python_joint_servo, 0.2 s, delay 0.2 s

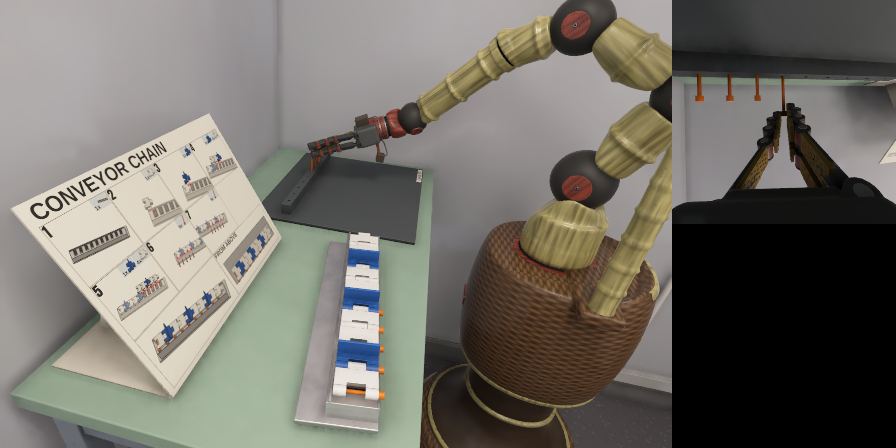R joints 22 -28 83 78 112 38 -134, 681 -86 105, 89 26 -37, -29 96 0, 8. Torso joints 103. Camera 310 915 485, 24 -83 -51, -95 -32 6
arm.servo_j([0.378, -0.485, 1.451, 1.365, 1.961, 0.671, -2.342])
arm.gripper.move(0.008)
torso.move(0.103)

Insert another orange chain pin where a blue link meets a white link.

arm.servo_j([0.377, -0.510, 1.343, 1.458, 1.759, 0.695, -2.233])
arm.gripper.move(0.000)
